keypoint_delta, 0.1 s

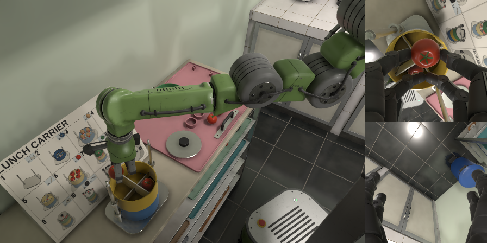R 727 657 1131, 0 100 0, -99 0 -12, 126, tips 18 -74 147, 18 74 147, -18 74 147, -18 -74 147. L -171 659 452, -13 99 5, -36 -9 93, 36, tips 19 25 147, 18 -27 147, -18 -7 142, -18 6 141. Base. Camera 859, 0 72 69, 100 0 0

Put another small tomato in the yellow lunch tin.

R500500500500500500500500500i500500500m500500500r500500500 L500523496504502487493499514t500484495i500524492m500504498r500496498 B500500500
